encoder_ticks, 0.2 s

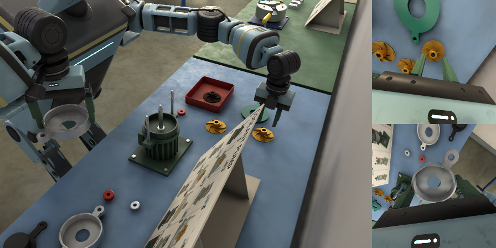R joints 141 63 -71 134 -56 109 128, 315 -260 259, 0 0 -100, -76 -65 0, 99. L joints 122 20 -97 48 96 -88 -61, 675 216 66, -2 0 -100, 100 2 -2, 40. Torso joints 367. Base. Camera 793 -614 707, -34 68 -65, 88 47 3
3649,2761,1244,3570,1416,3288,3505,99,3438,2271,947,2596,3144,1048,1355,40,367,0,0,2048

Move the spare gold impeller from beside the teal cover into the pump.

3650,2761,1244,3569,1417,3288,3506,90,3432,2234,951,2526,3139,1049,1323,40,367,0,0,2048
